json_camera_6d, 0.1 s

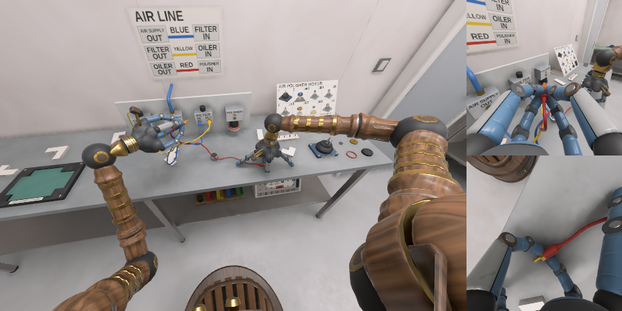R 172 59 856, 0 69 72, 3 -72 69, 15, tips 0 -16 163, 146 0 157, 0 18 164, -146 0 157. L -229 -128 652, 64 -46 61, 60 -20 -78, 11, tips 0 14 178, 15 0 178, 0 -16 179, -16 0 179. Base. Camera 664, 0 -69 -73
{"right": {"position": [0.172, 0.059, 0.856], "rotation": [-1.000, -0.018, 0.023, 0.029, -0.723, 0.690], "gripper": 0.015, "thumb": [0.000, -0.016, 0.163], "index": [0.146, 0.000, 0.157], "middle": [0.000, 0.018, 0.164], "ring": [-0.146, 0.000, 0.157]}, "left": {"position": [-0.229, -0.128, 0.652], "rotation": [-0.480, -0.865, -0.149, 0.597, -0.197, -0.778], "gripper": 0.011, "thumb": [0.000, 0.014, 0.178], "index": [0.015, 0.000, 0.178], "middle": [0.000, -0.016, 0.179], "ring": [-0.016, 0.000, 0.179]}, "base": [0.000, 0.000, 0.000]}

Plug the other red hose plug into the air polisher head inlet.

{"right": {"position": [0.173, 0.058, 0.855], "rotation": [-1.000, -0.018, 0.023, 0.029, -0.723, 0.690], "gripper": 0.000, "thumb": [0.000, -0.009, 0.156], "index": [0.143, 0.000, 0.161], "middle": [0.000, 0.004, 0.152], "ring": [-0.141, 0.000, 0.161]}, "left": {"position": [-0.229, -0.128, 0.651], "rotation": [-0.480, -0.865, -0.147, 0.596, -0.198, -0.778], "gripper": 0.000, "thumb": [-0.001, -0.010, 0.161], "index": [-0.021, -0.001, 0.152], "middle": [-0.001, 0.023, 0.149], "ring": [0.023, -0.003, 0.148]}, "base": [0.000, 0.000, 0.000]}
